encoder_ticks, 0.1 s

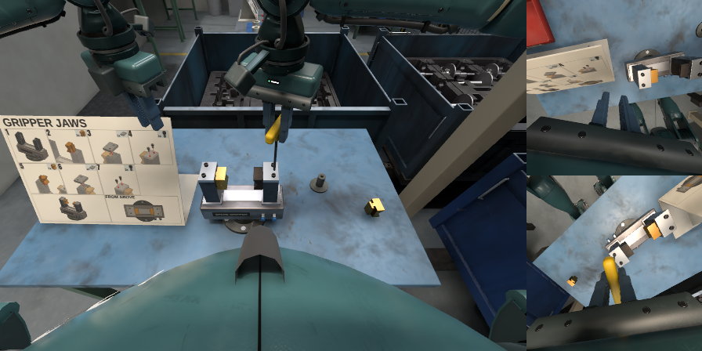R joints 109 20 -93 99 -72 90 104, 410 -29 318, 0 0 -100, 42 91 0, 16. L joints 104 48 -89 103 -78 99 -149, 447 211 318, 0 -1 -100, -42 -91 1, 18. Torso joints 405. Base. Head -1 51. Camera 106 -1 567, 63 -1 -77, -1 -100 0
3292,2280,985,3179,1231,3077,3226,16,3235,2594,1033,3218,1164,3172,350,18,405,0,0,2048,2041,2625

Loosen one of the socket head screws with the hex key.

3295,2281,978,3181,1233,3072,3284,0,3235,2594,1033,3218,1164,3172,350,18,405,0,0,2048,2041,2624
